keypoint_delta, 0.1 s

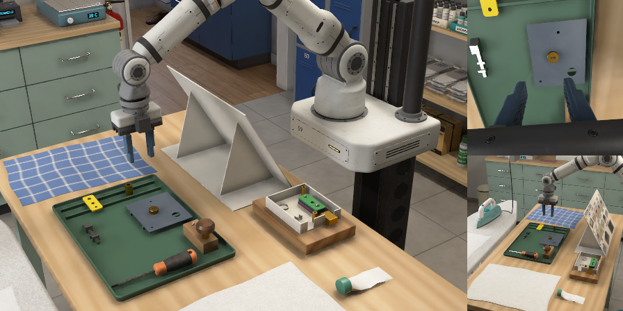R -243 749 1405, 1 100 -1, 85 0 53, 42. Base. Camera 933, -1 47 88, 100 2 0

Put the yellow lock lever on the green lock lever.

R435507526496500500496502500
